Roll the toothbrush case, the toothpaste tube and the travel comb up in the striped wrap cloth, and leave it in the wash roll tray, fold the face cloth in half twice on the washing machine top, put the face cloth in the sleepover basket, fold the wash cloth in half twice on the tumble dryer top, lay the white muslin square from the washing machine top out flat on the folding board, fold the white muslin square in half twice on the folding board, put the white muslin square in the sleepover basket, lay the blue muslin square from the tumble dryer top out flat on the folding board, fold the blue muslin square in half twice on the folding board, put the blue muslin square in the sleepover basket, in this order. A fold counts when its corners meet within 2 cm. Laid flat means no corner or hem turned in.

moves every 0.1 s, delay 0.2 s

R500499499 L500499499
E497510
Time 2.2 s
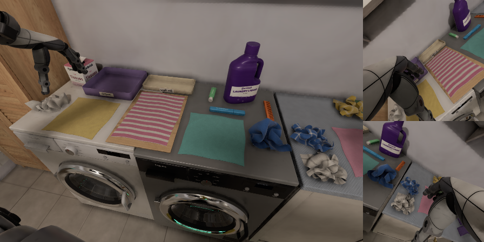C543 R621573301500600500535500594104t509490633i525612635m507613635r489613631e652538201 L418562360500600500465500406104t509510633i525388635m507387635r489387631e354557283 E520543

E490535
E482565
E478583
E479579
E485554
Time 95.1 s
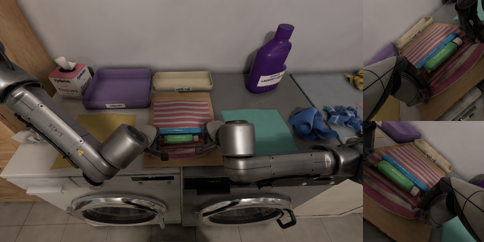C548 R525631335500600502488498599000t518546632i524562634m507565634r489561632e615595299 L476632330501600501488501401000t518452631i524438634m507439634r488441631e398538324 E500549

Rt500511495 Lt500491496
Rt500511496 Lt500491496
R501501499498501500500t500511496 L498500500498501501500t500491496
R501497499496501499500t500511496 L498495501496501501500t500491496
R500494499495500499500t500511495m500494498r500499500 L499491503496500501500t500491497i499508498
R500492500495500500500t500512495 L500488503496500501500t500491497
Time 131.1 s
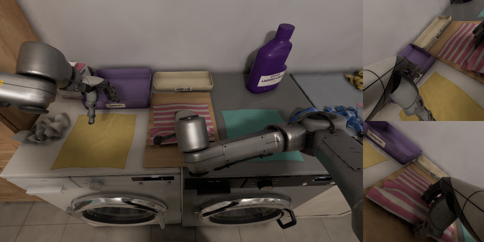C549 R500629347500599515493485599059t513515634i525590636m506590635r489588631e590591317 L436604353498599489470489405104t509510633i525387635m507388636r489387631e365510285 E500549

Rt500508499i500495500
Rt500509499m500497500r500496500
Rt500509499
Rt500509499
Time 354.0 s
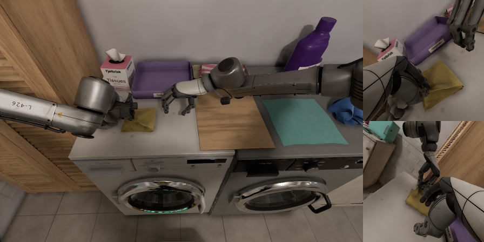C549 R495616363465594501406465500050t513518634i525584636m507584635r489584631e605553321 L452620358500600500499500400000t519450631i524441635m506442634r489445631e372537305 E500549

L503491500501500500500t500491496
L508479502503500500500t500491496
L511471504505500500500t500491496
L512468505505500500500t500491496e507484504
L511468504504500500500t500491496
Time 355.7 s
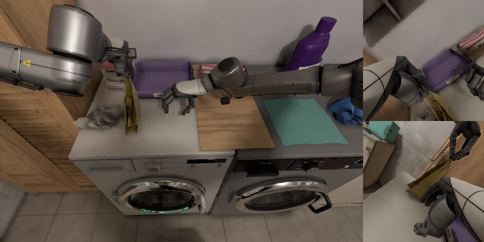C549 R495616363465594501406465500050t513518634i525584636m507584635r489584631e605553321 L458575364500598520500520402000t519450631i524441635m506442634r489445631e374514300 E500549

L500466501504500500500t500491496
L500466501504500500500t500491496
L500467501504500501500t500491496
L501475500t500491496
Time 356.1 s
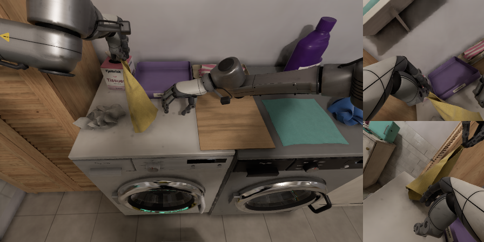C549 R495616363465594501406465500050t513518634i525584636m507584635r489584631e605553321 L458560365501597525500525403000t519450631i524441635m506442634r489445631e374508296 E500549

L501488499501500500500t500491496
Lt500491496
Lt500491496
L500500499t500491496
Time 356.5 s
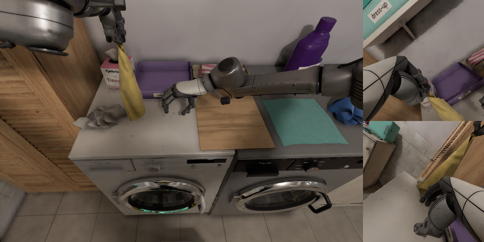C549 R495616363465594501406465500050t513518634i525584636m507584635r489584631e605553321 L458551366500596529500529404000t519450631i524441635m506442634r489445631e374504294 E500549

Lt500491496
Lt500491496
Lt500491496
Lt500491496
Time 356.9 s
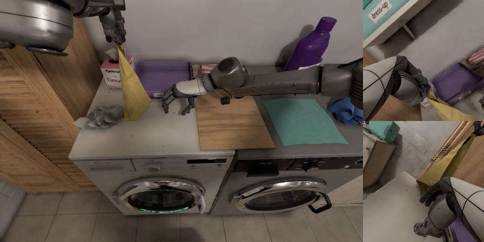C549 R495616363465594501406465500050t513518634i525584636m507584635r489584631e605553321 L458551366500596529500529404000t519450631i524441635m506442634r489445631e374504293 E500549

Lt500491496
Lt500491496
Lt500491496
Lt500491496
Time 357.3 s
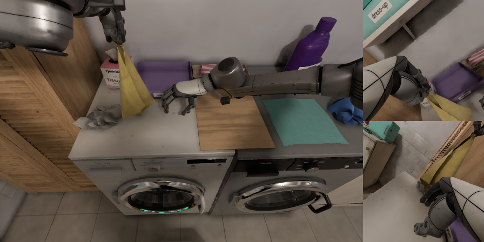C549 R495616363465594501406465500050t513518634i525584636m507584635r489584631e605553321 L458551366500596529500529404000t519450631i524441635m506442634r489445631e374504293 E500549

Lt500491496
Lt500491496
Lt500491496
Lt500491496
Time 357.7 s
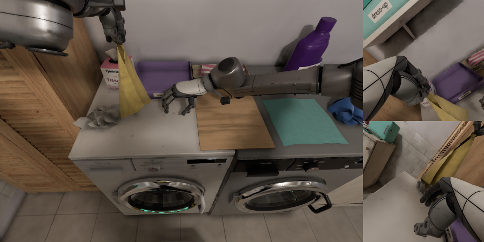C549 R495616363465594501406465500050t513518634i525584636m507584635r489584631e605553321 L458551366500596529500529404000t519450631i524441635m506442634r489445631e374504293 E500549

Lt500491496
Lt500491496
Lt500491496
Lt500491496
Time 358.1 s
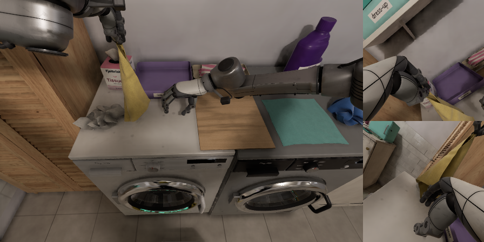C549 R495616363465594501406465500050t513518634i525584636m507584635r489584631e605553321 L458551366500596529500529404000t519450631i524441635m506442634r489445631e374504293 E500549

Lt500491496
Lt500491496
Lt500491496
Lt500491496
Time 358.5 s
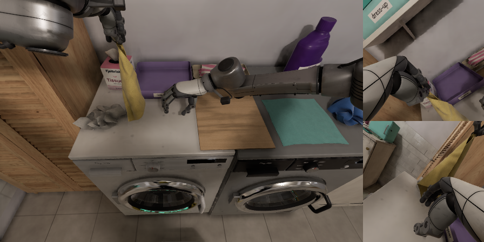C549 R495616363465594501406465500050t513518634i525584636m507584635r489584631e605553321 L458551366500596529500529404000t519450631i524441635m506442634r489445631e374504293 E500549

Lt500491496
Lt500491496
Lt500491496
Lt500491496
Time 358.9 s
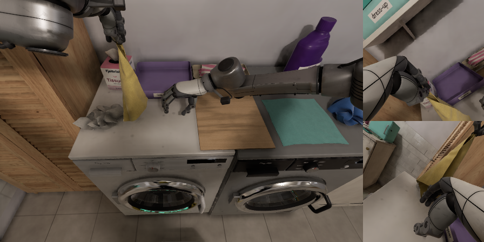C549 R495616363465594501406465500050t513518634i525584636m507584635r489584631e605553321 L458551366500596529500529404000t519450631i524441635m506442634r489445631e374504293 E500549

Lt500491496
Lt500491496
Lt500491496
Lt500491496
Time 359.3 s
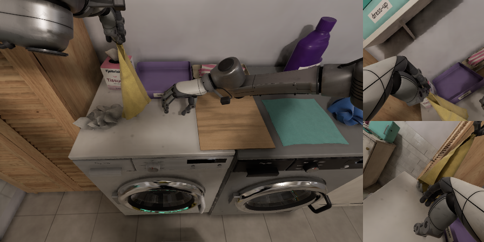C549 R495616363465594501406465500050t513518634i525584636m507584635r489584631e605553321 L458551366500596529500529404000t519450631i524441635m506442634r489445631e374504293 E500549

Lt500491496
Lt500491496
Lt500491496
Lt500491496
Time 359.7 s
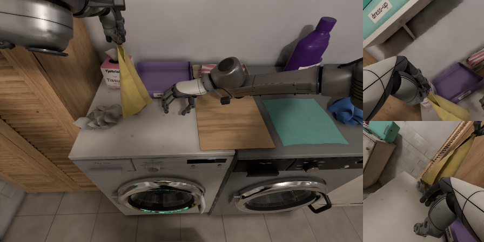C549 R495616363465594501406465500050t513518634i525584636m507584635r489584631e605553321 L458551366500596529500529404000t519450631i524441635m506442634r489445631e374504293 E500549

Lt500491496
Lt500491496
Lt500491496
Lt500491496
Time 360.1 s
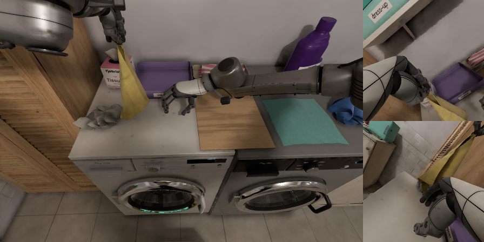C549 R495616363465594501406465500050t513518634i525584636m507584635r489584631e605553321 L458551366500596529500529404000t519450631i524441635m506442634r489445631e374504293 E500549

Lt500491496
Lt500491496
Lt500491496
Lt500491496
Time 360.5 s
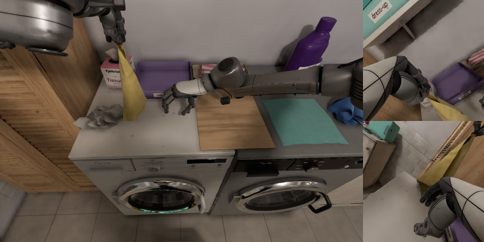C549 R495616363465594501406465500050t513518634i525584636m507584635r489584631e605553321 L458551366500596529500529404000t519450631i524441635m506442634r489445631e374504293 E500549

Lt500491496
Lt500491496
Lt500491496
R501497499498503500500 L500499499500502500500t500491496
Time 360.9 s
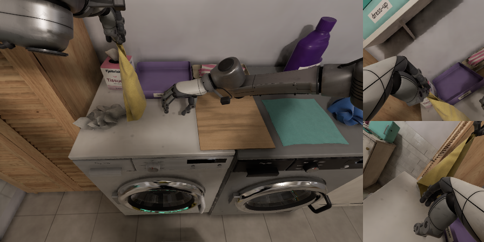C549 R495616363465594501406465500050t513518634i525584636m507584635r489584631e605553321 L458551366500596529500529404000t519450631i524441635m506442634r489445631e374504293 E500549

R503495498494509501500 L500497500500507500500t500491496
R504493497491513502500m500499500 L499496500500510501500t500491496
R504493497490514502500 L499495499499511501500t500491496
R504493498490514502500 L499495499499511501500t500491496
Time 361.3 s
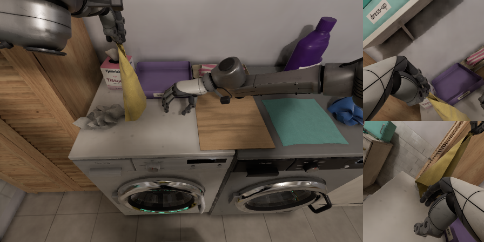C549 R495615363464593499407465507050t513518634i525584636m507584635r489584631e606552321 L458551366502596529495529404000t519450631i524441635m506442634r489445631e373505292 E500549

R503493498490513502500 L499496500499511500500t500491496m500502499e494500491
R504493498491513501500t500501500i500499500r500499500 L499496500499511500500t500491496
R504492498491513501500 L499495500499510501500t500491496
R504493498491514502500 L499495499499510501500t500491496
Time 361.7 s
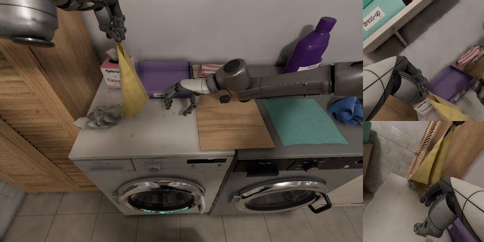C549 R496612362461592493412465531049t513518634i525584636m506583635r489584631e610549319 L458549366505596527480527406000t519450631i524441635m506443634r489445631e370505288 E500549

R505493498491514502500 L499495500499511500500t500491496
R505493498491513502500m500499500r500499500 L499495500500511500500t500491496
R504493497490513502500 L499495500500511500500t500491496
R504494497490513501500 L499496500499510501500t500491496
